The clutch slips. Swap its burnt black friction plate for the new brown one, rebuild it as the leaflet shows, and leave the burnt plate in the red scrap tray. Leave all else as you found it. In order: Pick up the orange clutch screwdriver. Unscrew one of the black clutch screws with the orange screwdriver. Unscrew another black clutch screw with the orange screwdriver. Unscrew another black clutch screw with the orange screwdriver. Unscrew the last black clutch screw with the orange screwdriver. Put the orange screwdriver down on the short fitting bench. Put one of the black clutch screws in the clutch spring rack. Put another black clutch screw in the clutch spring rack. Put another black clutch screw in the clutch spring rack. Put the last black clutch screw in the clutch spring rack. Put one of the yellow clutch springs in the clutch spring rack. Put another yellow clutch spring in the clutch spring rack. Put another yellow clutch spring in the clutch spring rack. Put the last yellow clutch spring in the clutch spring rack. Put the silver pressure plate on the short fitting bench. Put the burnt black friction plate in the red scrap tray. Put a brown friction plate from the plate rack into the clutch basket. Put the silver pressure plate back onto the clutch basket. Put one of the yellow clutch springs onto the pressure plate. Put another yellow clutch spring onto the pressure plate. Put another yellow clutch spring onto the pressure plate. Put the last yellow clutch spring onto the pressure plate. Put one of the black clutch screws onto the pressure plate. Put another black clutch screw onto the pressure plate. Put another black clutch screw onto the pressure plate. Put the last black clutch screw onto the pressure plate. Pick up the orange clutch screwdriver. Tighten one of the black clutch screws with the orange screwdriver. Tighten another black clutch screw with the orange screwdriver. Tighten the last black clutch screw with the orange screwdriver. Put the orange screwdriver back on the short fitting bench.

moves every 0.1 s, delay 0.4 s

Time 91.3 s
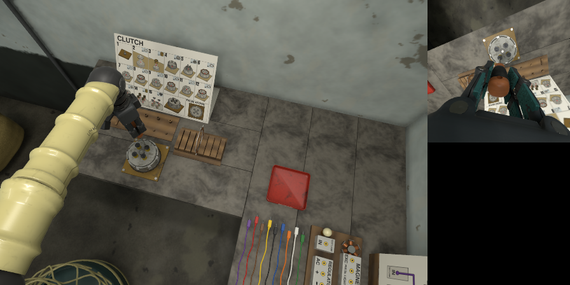C567 R436699350503600500447501585031e417605237

R500507501500515499500
R503507500
hold
hold
R500503500499475500500
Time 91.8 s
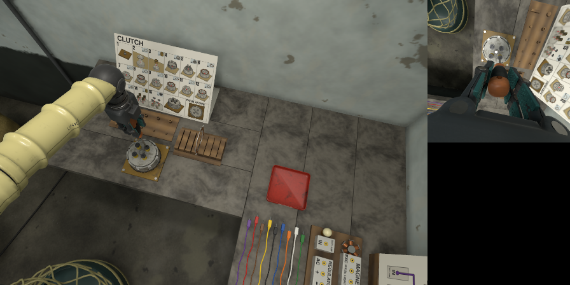C567 R435699351503600497540501591031e397603244

R501503500499451500500
R502503500499442501500
R501503500499441501500e547508485
R500503501499441501500
R500503500499441501500
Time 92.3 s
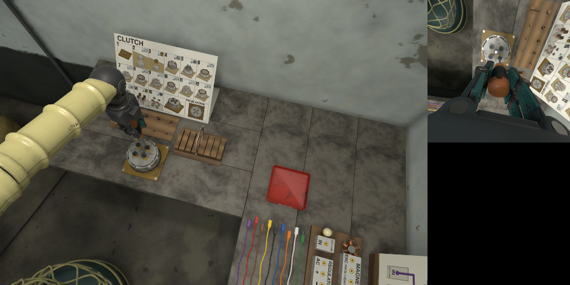C567 R435701351503600498539501592031e400603244

R500503499500440501500e546516487
R500503499500441501500
R500503499499440501500
R500503500499441501500e543525494
R500503500499441501500
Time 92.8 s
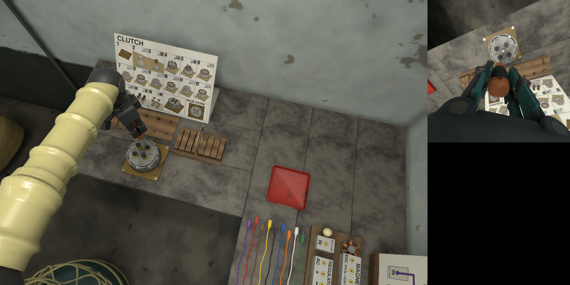C567 R436701351505600500438503579031e421607236

R501503499499440501500
R501503499499441501500
R501503500499443501500e530528501
R501503500499444501500
R501503500499444501500
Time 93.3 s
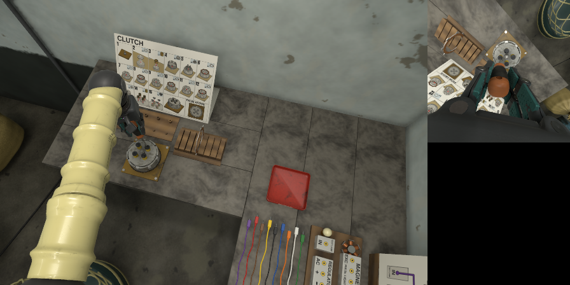C567 R436701351502600504404503471031e442617231

R501503500499444500500e521525505
R500503500499443500500
R501503501499444501500
R501503501499445501500e514522507
R500502501499446500500
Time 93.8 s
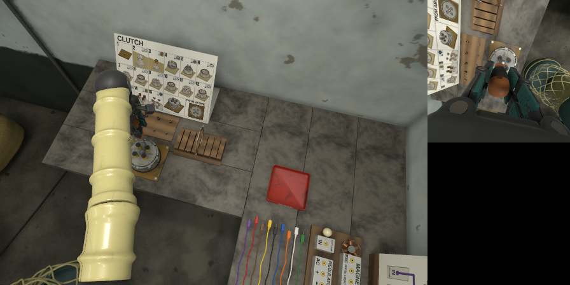C567 R436701351498600503467502405031e456629231

R500503500499446500500
R500501500500454500500e509516504
R500496499500474500500
R499493499500500500500
R497493499500527499500
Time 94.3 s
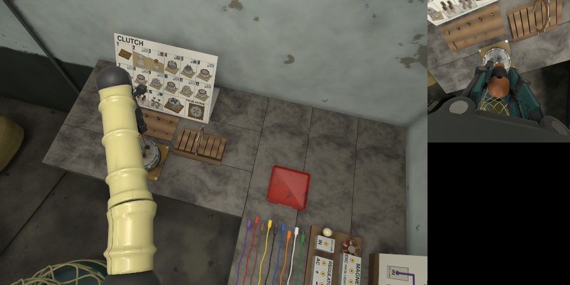C567 R436700351497600499572501430031e463640234

R496496499500545499500e492485495
R498499500500553500500e492485494
R500500500500555500500
R500499500500555500500
R499498500501555499500e487481494
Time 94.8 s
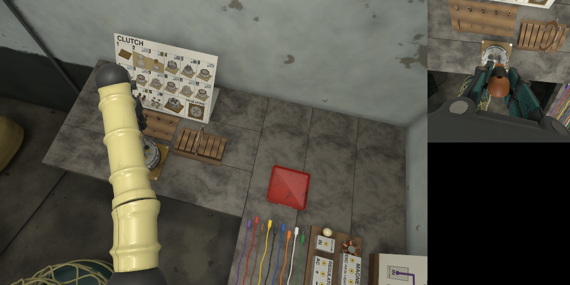C567 R436699351497600498586501448031e464641235

R500499500501555499500
R501500499500555500500
R501499499500555500500e480479498
R500498500500555500500
R500499500500556500500
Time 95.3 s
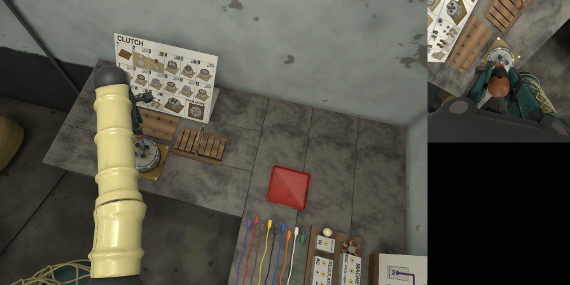C567 R435699351497600501501501400031e457632232

R500500500500558500500e471477502
R499500499500558499500
R499499499500558499500e466478505
R499498499500558500500
R500498499500557500500
